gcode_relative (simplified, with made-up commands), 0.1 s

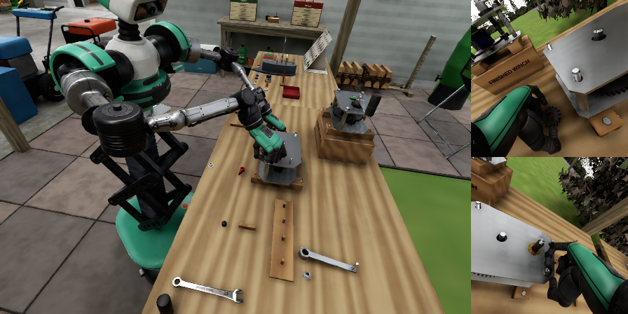R 575 -81 959, 0 0 -100, 99 -13 0, 5, tips 6 33 107, 29 61 108, 6 44 71, -10 42 63, -22 40 57. L 552 167 859, 3 -20 -98, -99 -17 0, 30, tips 16 -15 108, 16 -79 108, 6 -43 75, -10 -40 66, -21 -39 60. Base. Camera 662 -687 1447, -24 74 -62, 93 35 5

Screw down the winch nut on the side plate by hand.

T1 G91 G1 X0.0 Y0.0 Z0.0 A0.0 B0.0 C0.0 S0.0
T1 M100 (thumb) 1.8 1.6 -0.5
T1 M100 (index) -1.3 -1.8 -0.9
T2 G91 G1 X0.0 Y0.0 Z0.0 A0.0 B0.0 C0.0 S30.6
